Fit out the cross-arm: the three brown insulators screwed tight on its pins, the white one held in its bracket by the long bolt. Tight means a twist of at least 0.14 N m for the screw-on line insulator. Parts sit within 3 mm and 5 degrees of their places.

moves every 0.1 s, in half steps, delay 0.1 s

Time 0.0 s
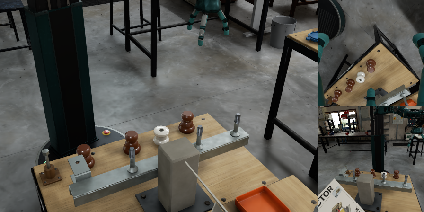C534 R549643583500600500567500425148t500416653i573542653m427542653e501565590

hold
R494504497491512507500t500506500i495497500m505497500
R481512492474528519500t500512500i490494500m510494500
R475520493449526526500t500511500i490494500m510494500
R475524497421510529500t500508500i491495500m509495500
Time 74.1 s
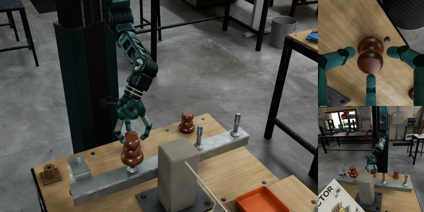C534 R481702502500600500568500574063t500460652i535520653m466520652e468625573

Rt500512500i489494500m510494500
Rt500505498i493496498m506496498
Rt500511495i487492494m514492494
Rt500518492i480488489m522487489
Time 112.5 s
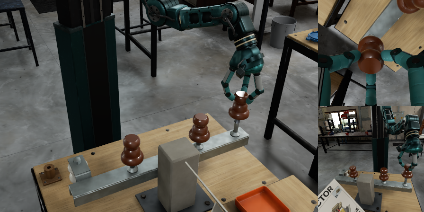C534 R566650485500600498440501580040t500471651i524514652m476514651e507605543

R500508500
R500508500
R500508502
R500508502
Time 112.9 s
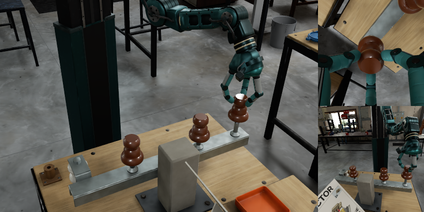C534 R566652485500600498440501580040t500471651i524514652m476514651e507606543

R500508500
R500508500
R498508500
R498508500
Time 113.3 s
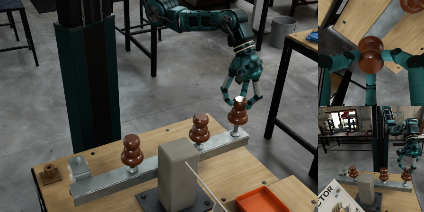C534 R566655485500600498440501580040t500471651i524514652m476514651e507606543

R500508500
R500508500
R500508502
R500498502i476485487m524485488
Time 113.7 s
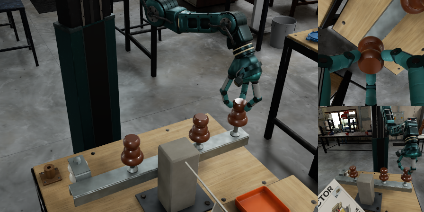C534 R566656485500600498440502580040t500471651i524514651m476514651e506606543

hold
Ri476485487m523485488
Ri476485487m523485488
Ri476485487m523485488
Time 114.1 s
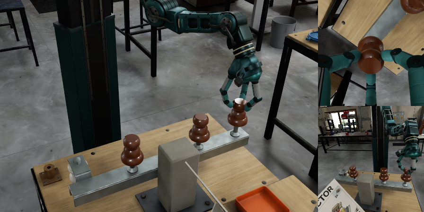C534 R566656485500600498440501580040t500471651i524514651m476514651e506606543

Ri476485487m523485488
R500498502498514500500i476485487m523485488
R500498502498540500500i476485487m523485488
R500498502500560500500i476485487m523485488
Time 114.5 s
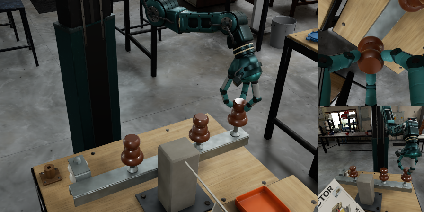C534 R566656485500600498447502585040t500471651i524514651m476514651e507606544

R500498502500570500500i476485487m523485488
R500498502500576500500i476485487m523485488
R500498502500578502500i477484487m523485488
R500498502500576502500i477484487m523485488
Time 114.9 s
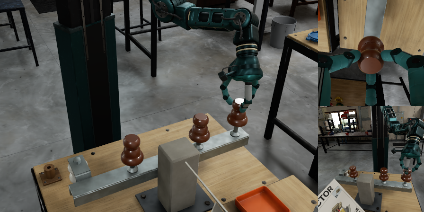C534 R566656485500600499498501600040t500471651i524514651m476514651e512602543

R500498502498576502500i477484487m523485488
R500498502498572502500i477484487m523485488
R500498502500564502500i477484487m523485488
R500498502500544500500i477484487m523485488
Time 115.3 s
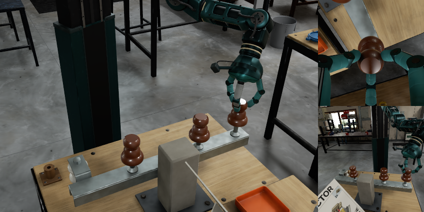C534 R566656485498600499551502586040t500471651i524514651m476514651e522591539

R500498502500520500500i477484487m523485488
Ri477484487m523485488
Ri477484487m523485488
Ri477484487m523485488
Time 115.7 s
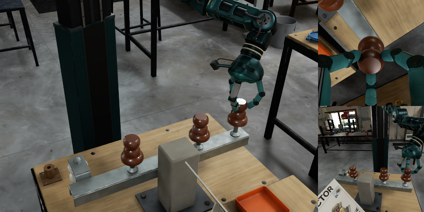C534 R566656485498600499563501578040t500471651i524514651m476514651e526583536

R500500502502498500500t500510497i488492495m512492495
R498500500504498496500t500501500i499500500m501500500
R498498500505498493500t500499500i501500500m499500500
R500500500504496496500t500499500i501501500m499501500
R500500500504482498500t500498500i501501500
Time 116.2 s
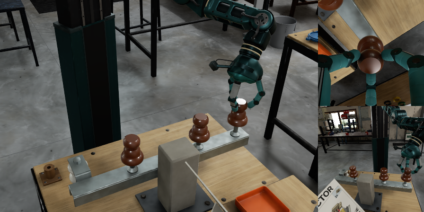C534 R566656485501600502562498578043t500470652i525515652m474515652e524585536

R500500500506462497500t500498500i502501500m498501500
R500500498509444495500t500497499i503501499m497502499
R500500498511432495500t500497499
R500500496514424496500t500498500i502501500m498501500
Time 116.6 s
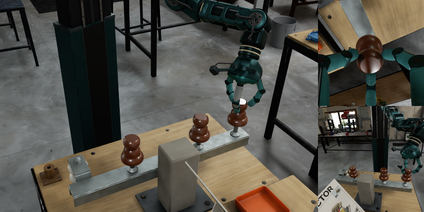C534 R566656485502600506545494589047t500467652i527516652m473516652e520591537

R500502496514422498500i502501501m498501501
R502502498514422500500i502501501
R502500498514422500500t500499501m499501501
R502498498512430503500i501501500
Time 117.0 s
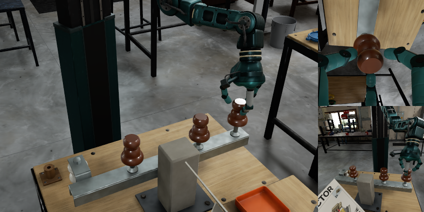C534 R566656485496598518482482597053t500465652i530517652m470518652e516593535

R502500498508440503500
R502500500506458503500
hold
hold
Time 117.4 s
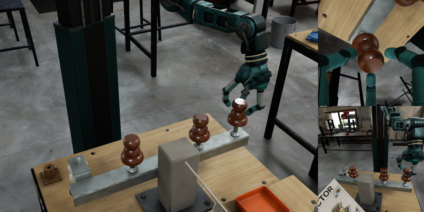C534 R566656484484597521443474578055t500464652i531518652m469518653e518588531

hold
Rt500503500i498499500m503498500
Rt500508500i493496500m505497500
Rt500505500i492495500
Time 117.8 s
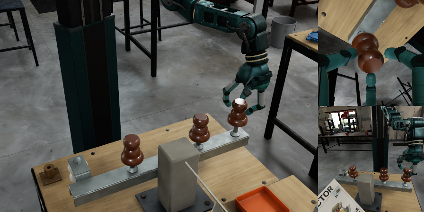C534 R566656484484596521442474577052t500466652i530517652m470517653e518588531

Rt500505500i496498500m505497500
Rt500499500i501500500m505497500
Rt500506498i493496497m507496497
Rt500512496i485491494m513493494
Rt500517494i479488491m518490491
R500500500500502500500
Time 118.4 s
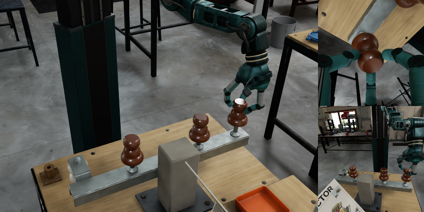C534 R566656484484597521442474577042t500470652i526515652m475514652e517588531

R498500500500522500500
R498500500500548500500
R496500500500578500500
R494500501500600500500
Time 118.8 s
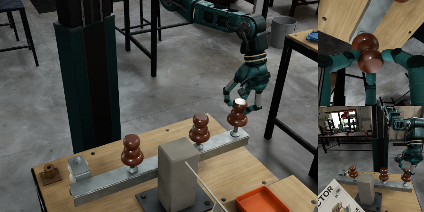C534 R566656484488597523457474586041t500470652i525515652m476514652e517588531

R494500503500610500500
R494500503502612500500
R494500505502612500500
R496500504500612502500
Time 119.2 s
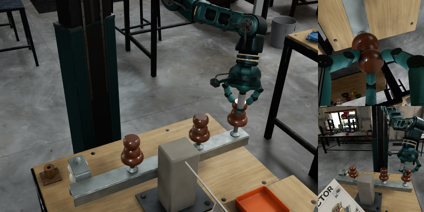C534 R566657484510597524532474591041t500470652i525514652m476514652e518588531

R497500506502610502500
R499500506502610500500
R499500506502610500500
R501500506500610500500
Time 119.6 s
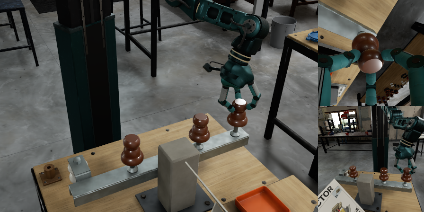C534 R566657484525597509590474536041t500471652i525514652m475514652e520584529

R501500506500612500500
R503500506502612500500
R503500506502610498500
R504500504500610498500
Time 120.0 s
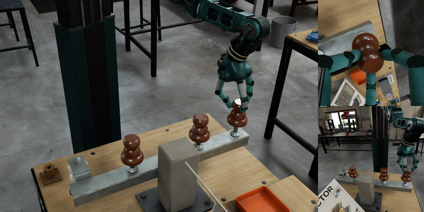C534 R566657485523597488586474456041t500471652i525514652m475514652e521581528

R504500504500610500500
R504500502502612500500
R506500501500612498500
R506500499500612498500
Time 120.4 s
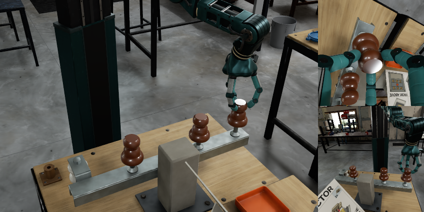C534 R566657485506597475523474406041t500471652i525514652m475514652e520581527

R504500500500610498500
R504500498500610498500
R504500498500612500500
R502500496498612500500
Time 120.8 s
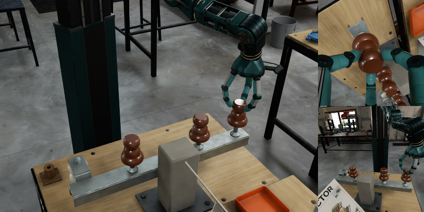C534 R566657485488597477454474415041t500471652i525515652m475514652e518584528

R502500496498610500500
R500500496498610500500
R500500496498612500500
R498500496498608500500
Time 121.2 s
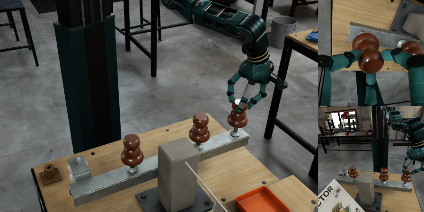C534 R567657485475597495406474479041t500471652i525515652m475514652e517587529

R498500498498586500500
R498500498498558500500
R498500500498530502500
R498500500498510502500
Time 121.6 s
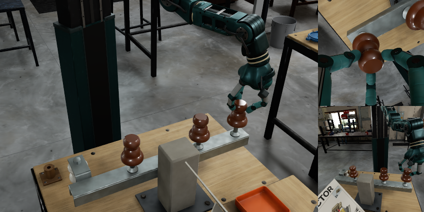C534 R567657484479597514417475549041t500471652i525515652m475514652e517589530

hold
Ri481488491m519490491
Rt500511496i486491494m515493494
Rt500504499i495497499m505497499
R498500502500498502500t500499500i501500500m499500500
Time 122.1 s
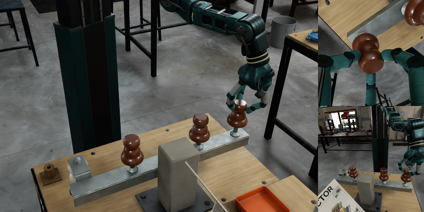C534 R567657484479597514419475553041t500471652i525515652m475514652e517589531

R498500502500496500500t500499500m499501500
R498500502500490500500t500499500i501501500m498501500
R500500502500472500500t500498500i501501500m498501500
R500500502502450500500t500495500i504502500m496502500
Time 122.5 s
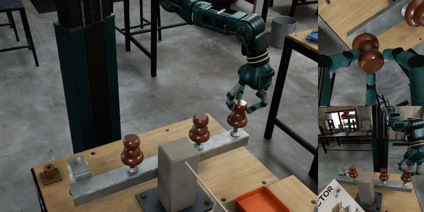C534 R566657484478597513417475550045t500469652i527516653m473515652e517589531

R500500502500424500500t500495500m496502500
R500500502500402500500
R500500504500392500500t500499500
R498498502500390500500
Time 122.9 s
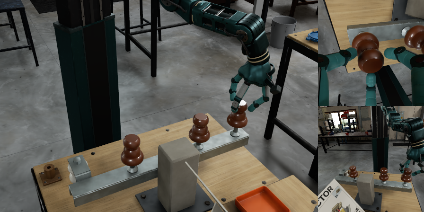C534 R566657485474597502404474509054t500464652i530517653m470517653e517588530

R498500502500388500500
R498500502500388500500
R496498502500390500500
R496498500500390500500
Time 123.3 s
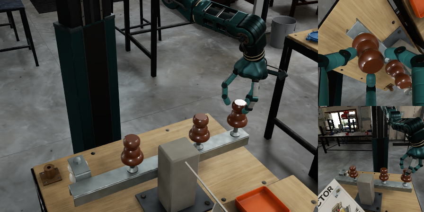C534 R566657485483596480437474427055t500464653i531518653m469518653e518586529

R496500500500390502500
R496500500500390502500
R498498500502390500500
R496500500502390500500
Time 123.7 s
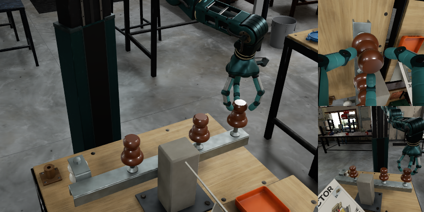C534 R566657485501596473503473404055t500464653i531518653m469518653e519583528

R496500498500390502500
R498500498498390502500
R500498498500390500500
R500500500500390500500
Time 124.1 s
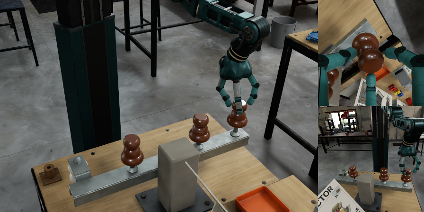C534 R566657484522596485580474446055t500464653i531518653m469518653e521580527

R502500498500390500500
R502500498500388500500
R502498496498388500500
R502500498498390500500
